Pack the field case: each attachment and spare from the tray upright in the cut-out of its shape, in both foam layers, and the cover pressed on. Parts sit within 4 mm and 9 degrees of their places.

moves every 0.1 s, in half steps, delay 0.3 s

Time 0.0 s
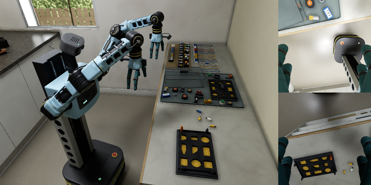C535 R490633465500600500538500592112t519434631i519566631m481566631r481434631e427614439 L522634552500600500462500407112t519566631i519434631m481434631r481566631e457608582

R496500498 L496498500
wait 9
R496496500 L498496498
R496488500e502492502 L498488498e502490498
R496478500e502480502 L496476498e502478498
R496464500e502464500 L496464498e502464500
R496454498e502456502 L496452500e502454498
R496442498e503450508 L496442500e502448494
R496436498e503448516 L496436500e503446492
R496436500e501448518 L496436498e505446492
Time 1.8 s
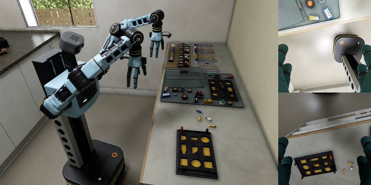C535 R490629465500600500538500592112t519434631i519566631m481566631r481434631e427610439 L522631552500600500462500407112t519566631i519434631m481434631r481566631e457605582

R496442500e501448510 L498442498e504448494
R496448500e502450504 L498446498e502448496
R496448498e502450502 L498446498e502448498
R496448498e502450504 L496444498e502448498
R496448498e502452500 L496446500e502450500
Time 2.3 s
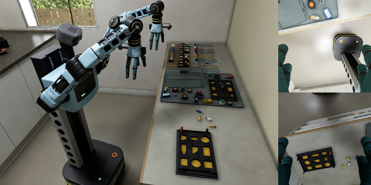C535 R490616465500600500538500592112t519434631i519566631m481566631r481434631e427599441 L522618552500600500462500407112t519566631i519434631m481434631r481566631e458593581

R496448500e502452502 L496448500e502450498
R496450500e504452498 L496450500e502450500
R496450498e504452500 L496448498e502448498
R496448498e502450500 L496448498e502448498
R496448498e502450500 L496446498e502448498
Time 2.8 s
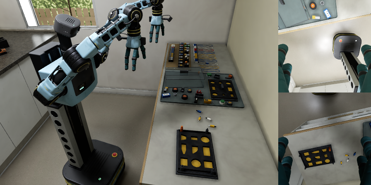C535 R490605465500600500538500592112t519434631i519566631m481566631r481434631e427587441 L522607552500600500462500407112t519566631i519434631m481434631r481566631e458581581

R496446500e502448504 L496444500e502448498
R496446500e502448504 L496444500e502448498
R496446498e502450502 L496446500e502448498
R496448498e502450500 L496448498e502448498
R496448498e502450502 L496446498e502448496
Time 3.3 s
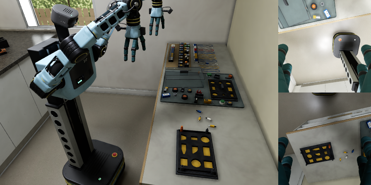C535 R490595465500600500538500592112t519434631i519566631m481566631r481434631e427576441 L522596551500600500462500407112t519566631i519434631m481434631r481566631e457570581

R496450498e504452498 L496448498e502448498
R494456500e503452488 L496456500e502450502
R494468500e501460486 L496468500e502460504
R496480498 L496480500
L496490498
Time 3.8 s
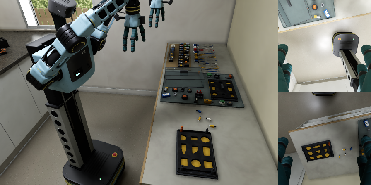C535 R490582465500600500538500592112t519434631i519566631m481566631r481434631e427564441 L522584551500600500462500407112t519566631i519434631m481434631r481566631e457558581

hold
hold
hold
hold
B501500499
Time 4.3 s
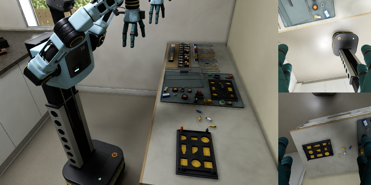C535 R490578465500600500538500592112t519434631i519566631m481566631r481434631e428559439 L522580552500600500462500407112t519566631i519434631m481434631r481566631e457553582

B505500494
B513500484
B522500472
B531500461
B539499452
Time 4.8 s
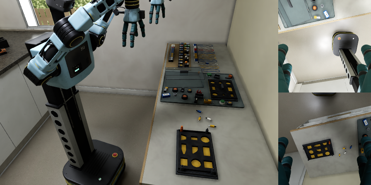C535 R490577464500600500539500592112t519434631i519566631m481566631r481434631e428559439 L523579550500600500461500408112t519566631i519434631m481434631r481566631e458553581

B545499444
B549498438
B552498434
B554498432
B555498432
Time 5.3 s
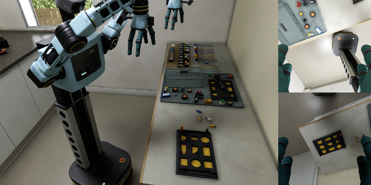C535 R499578442500600500552500585112t519434631i519566631m481566631r481434631e433559426 L543580522500600500448500414112t519566631i519434631m481434631r481566631e484553562

B553498434
B549498438
B544498444
B539499452
B531500461
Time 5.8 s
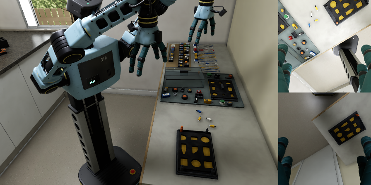C535 R504578402500600500571500570112t519434631i519566631m481566631r481434631e436559403 L567580470500600500429500429112t519566631i519434631m481434631r481566631e519553523

B523500472
B514500483
hold
hold
hold
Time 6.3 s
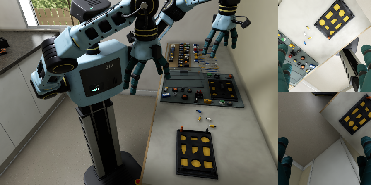C535 R502578375500600500582500558112t519434631i519566631m481566631r481434631e435558388 L575580432500600500419500442112t519566631i519434631m481434631r481566631e536553494

hold
hold
hold
hold
hold
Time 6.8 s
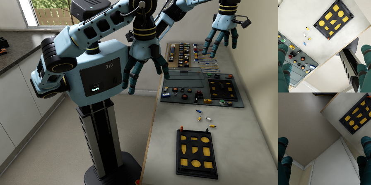C535 R501577375500600500582500557112t519434631i519566631m481566631r481434631e435559387 L575579431500600500418500443112t519566631i519434631m481434631r481566631e538553491

hold
hold
L498506500500502502500
L504520500500504504500
L508538503499508508500e528526506
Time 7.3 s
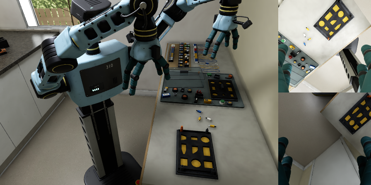C535 R501577375500600500582500557112t519434631i519566631m481566631r481434631e435559387 L575579430500600500418500443112t519566631i519434631m481434631r481566631e538553491

L513556509499512510500e541540513
L517574513499516514500e553556520
L521592517497518516500e558570528
L521606523495520518500e562588536
L522616532491520517500e557604548
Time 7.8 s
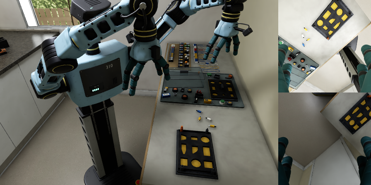C535 R502578374500600500582500557112t519434631i519566631m481566631r481434631e436559387 L577587431495600500415496447112t519566631i519434631m481434631r481566631e541556492

L521622543485518515500e550618559
L522624556481514513500e537628573
L523622572479508509500e519636583
L524618588480500503500
L525614608480490497500
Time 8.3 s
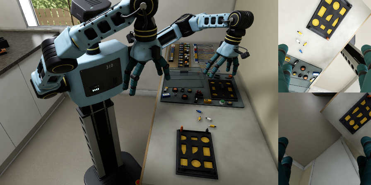C535 R502578374500600500582500557112t519434631i519566631m481566631r481434631e435559387 L583612437482598495410482461112t519566631i519434631m481434631r481566631e554576501

L525610632485476491500e447628607
Re506502502 L524610656493460491500e425620605
L519612676505444492500
R494502500 L504612687510436495500
L486606685514432497500
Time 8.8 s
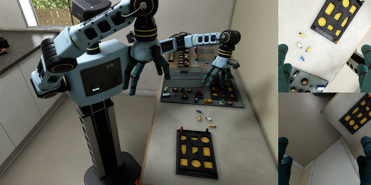C535 R502577374500600500582500557112t519434631i519566631m481566631r481434631e435558387 L589637459484596479412476459112t519566631i519434631m481434631r481566631e552607523

L466600682518434499500
L451590673520436499500
L439578660522440499500e379546536
L432566644522446501500
L432554626522452503500e401528514
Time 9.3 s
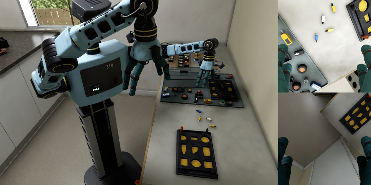C535 R502578374500600500582500557112t519434631i519566631m481566631r481434631e435559387 L588661499497598481441483421112t519566631i519434631m481434631r481566631e528629542

L435542606520460503500
L442530582516468503500e432516502
L454520559512476501500
L470512536508484501500
L483506517
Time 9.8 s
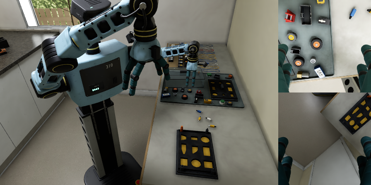C535 R501578374500600500582500557112t519434631i519566631m481566631r481434631e436559387 L576674526501600494472494404112t519566631i519434631m481434631r481566631e503637547

hold
hold
hold
L498498500
hold
hold
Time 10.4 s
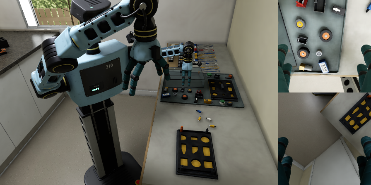C535 R502578374500600500582500557112t519434631i519566631m481566631r481434631e436559387 L569677535501600500483500401112t519566631i519434631m481434631r481566631e495638547

hold
L496498500
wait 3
R476506496500504500500 L496504502t500489500i500511500m500511500r500489500
R456516491500508500500 L496510502t500488500i500512500m500512500r500488500
R435524484500512500500 L496518500t500489500i500511500m500511500r500489500
R423530481500514500500 L496520500t500489499i500510499m500510499r500489499
R415534480500516500500e403494450 L496526500t500489500i500511500m500511500r500489500
R409538484502518500500 L498528500t500489500i500511500m500511500r500489500
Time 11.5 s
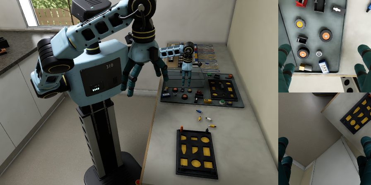C535 R500578374500600500583500556112t519434631i519566631m481566631r481434631e431558384 L569677535500600500483500401106t519561632i519438632m481438632r481562632e495638547

R403542482502518500500 L498530502t500495500i500511500m500511500r500489500
R395546477502520500500 L498530502t500495500i500504500m500504500r500495500
R390548471502522500500e388520469 L496530502t500496500i500504500m500504500r500496500
R386548466502522502500 L496530500t500496500i500505500m500505500r500495500
R384550468502522502500 L496530500t500489499i500518498m500518498r500483498
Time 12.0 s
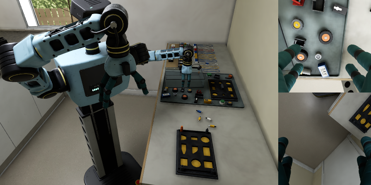C535 R483586370500600499589500546112t519434631i519566631m481566631r481434631e409557372 L569683535500600500483500401073t519544631i519454631m481454631r481545631e494639546

R382552470500522502500 L496530502t500496500i500506500m500506500r500494500e496512494
R382554472500524502500 L496528502t500501500i500498500m500498500r500502500
R381552474500524502500e392554503 L496528500
R385550474502522502500 L496528500502500500500
R387546477502522502500 L498530502
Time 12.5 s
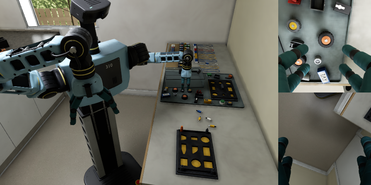C535 R460597364501600500595499531112t519434631i519566631m481566631r481434631e384564366 L569690535500600500483500401053t519535631i519466631m481466631r481533631e493641546

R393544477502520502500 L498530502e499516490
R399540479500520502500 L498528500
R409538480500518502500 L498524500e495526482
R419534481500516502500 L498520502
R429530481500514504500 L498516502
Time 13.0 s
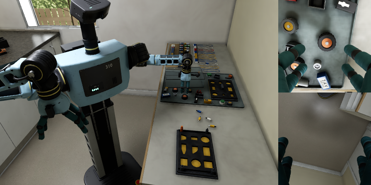C535 R432609358501600500599499513112t519434631i519566631m481566631r481434631e361579367 L569697535500600500483500401061t519539631i519461631m481461631r481538631e493643544

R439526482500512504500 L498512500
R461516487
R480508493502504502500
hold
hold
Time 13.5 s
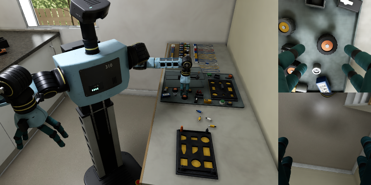C535 R415617354501600499600499501112t519434631i519566631m481566631r481434631e348594372 L568702535500600500483500401061t519539631i519461631m481461631r481539631e492646542

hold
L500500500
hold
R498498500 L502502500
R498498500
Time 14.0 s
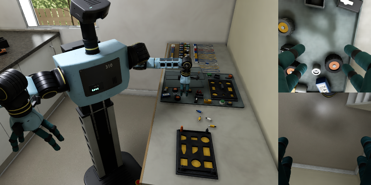C535 R413618353500600500600500500112t519434631i519566631m481566631r481434631e347595372 L568702535500600501483500401061t519539631i519461631m481461631r481539631e492646542

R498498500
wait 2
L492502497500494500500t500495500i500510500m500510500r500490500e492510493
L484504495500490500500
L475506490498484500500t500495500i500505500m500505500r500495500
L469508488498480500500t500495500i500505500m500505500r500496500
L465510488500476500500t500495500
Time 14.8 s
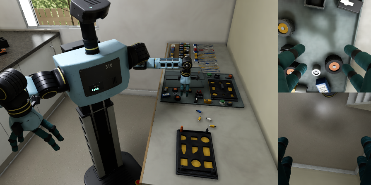C535 R413618353500600500600500500112t519434631i519566631m481566631r481434631e347595372 L569702535500600501483501401061t519539631i519461631m481461631r481538631e492647542

L465510488500474500500t500498499i500504499m500504499r500496499
L467508488500478500500t500491498i500516496m500516496r500484496
L473504490498482500500t500496500i500506499m500506499r500494499
L480502495500486500500t500499501i500498501m500498501r500502501
L486502497
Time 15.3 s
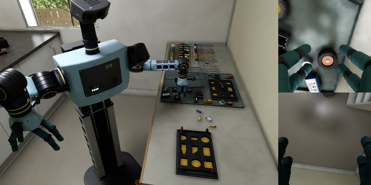C535 R413618353500600500600500500112t519434631i519566631m481566631r481434631e347595372 L562704532500600500499500400043t519530631i519471631m481471631r481529631e486649539

L492502499500496500500r500506501
Li500497500m500497500
L500500500
hold
hold
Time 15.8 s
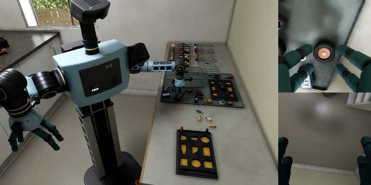C535 R413618352500600500600500500112t519434631i519566631m481566631r481434631e347595372 L558705531501600500509500400039t519528631i519473631m481473631r481527631e481650538

L500506500
L500512500
L498518500500500502500
L498522502
L498522502e501510490
L500520500
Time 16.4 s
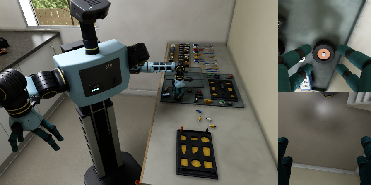C535 R413618352500600500600500500112t519434631i519566631m481566631r481434631e347595372 L558706531501600500509500400040t519528631i519472631m481472631r481528631e481650537

L498516500
L500512500
hold
L500502500
hold
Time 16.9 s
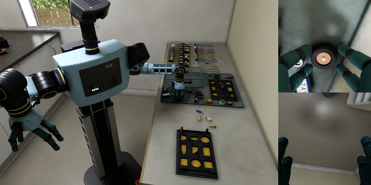C535 R413618352500600500600500500112t519434631i519566631m481566631r481434631e347595372 L557711531500600500509500400040t519528631i519472631m481472631r481528631e481652536

hold
Lt500495500i500505500m500505500r500495500
hold
Lt500495500
Lt500495500i500505500m500505500r500495500
Lt500496500i500505500m500505500r500495500
Lt500499500i500501500m500501500r500499500
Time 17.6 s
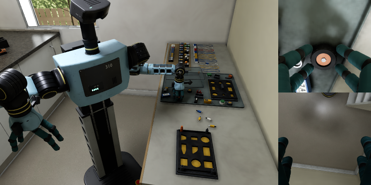C535 R413618352500600500600500500112t519434631i519566631m481566631r481434631e347595372 L557711531500600500509500400034t519525631i519474631m481474631r481525631e481652536

Lt500495498i500508498m500508498r500493498
Lt500490496i500515495m500515495r500485495
Lt500487495i500519493m500519493r500481493
hold
hold
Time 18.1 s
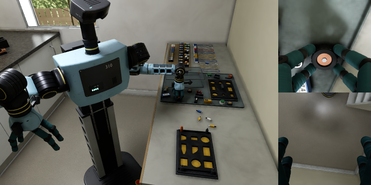C535 R413618352500600500600500500112t519434631i519566631m481566631r481434631e347595372 L557711531500600500509500400026t519520631i519479631m481478631r481521631e481652536

Lt500490497r500484494
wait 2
L500488502
L500474502
L500454502
L500438498
L501422482
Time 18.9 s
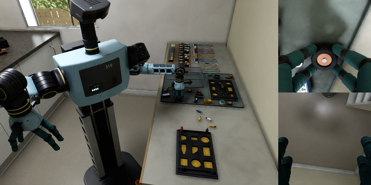C535 R413618352500600500600500500112t519434631i519566631m481566631r481434631e347595372 L557711531500600500509500400023t519519630i519480630m481480630r481519630e481652536

L502416462e515494509
L505434430500502500500
L504460404500506502500
L502482384500506502500
L500492378498506502500e548508499
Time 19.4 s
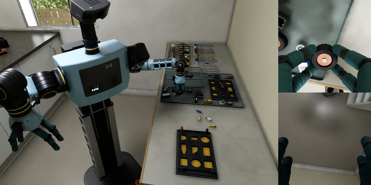C535 R413618353500600500600500500112t519434631i519566631m481566631r481434631e347595372 L558695527500600500509500400022t519519630i519480630m481480630r481519630e482649539

L498496378498506500500e554502502
L498498380498506500500e568490508
L496500379498506500500e576494501
L498502378498506500500e592488498
L498502378498508502500e605482493
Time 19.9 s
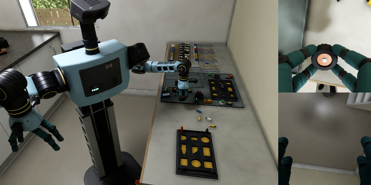C535 R413618352500600500600500500112t519434631i519566631m481566631r481434631e347595372 L558691504500600501505501400022t519519630i519480630m481480630r481519630e491651538

L500502378496508502500e615476484
L500502378496506502500e624468472
L500502376496506500500
L500500376498506500500
L500498378498506500500
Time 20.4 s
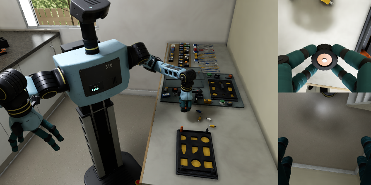C535 R413618352500600500600500500112t519434631i519566631m481566631r481434631e347595372 L558692478500600501500501400022t519518630i519480630m481480630r481519630e512648537

L500496382498506500500
L500494382496506500500
L500496380496506500500e555514395
L500498378496506502500
L500498374496506500500e534514382
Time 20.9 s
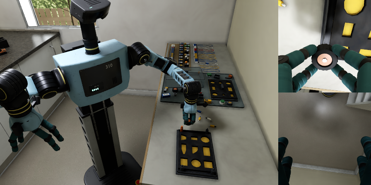C535 R413618352500600500600500500112t519434631i519566631m481566631r481434631e347595372 L558692448500600502495502400022t519518630i519480630m481481630r481519630e536645523

L502496374496506500500
L502496376496506500500e518502381
L502498380496508500500t499491497i501517494m501516494r501484494
L501504386
L501512396498506498500i501517494m501516494r501484494
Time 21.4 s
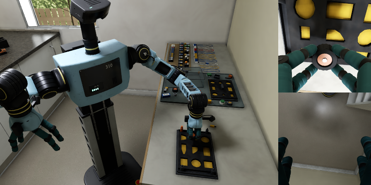C535 R413618352500600500600500500112t519434631i519566631m481566631r481434631e347595373 L559692421500600501490501400022t519518630i519480630m481481630r481519630e546649498

L499530420i501516494m501516494r501483494
L499546448498504498500i501516494m501516494r501483494
L502552474i501516494m501516494r501483494
L503548490i501516494m501516494r501484494
L500538498i501516494m501516494r501484494
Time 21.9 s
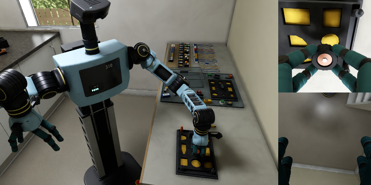C535 R413618352500600500600500499112t519434631i519566631m481566631r481434631e347595373 L559695399499600501486501401022t519518630i519481630m481481630r481519630e545649474

L500528500i501516494m501516494r501484494
L500516500i501516494m501516494r501484494
Li501516494m501516494r501484494
L500502502498500500500i502516494m502516494r502484494
Li502516494m502516494r502484494
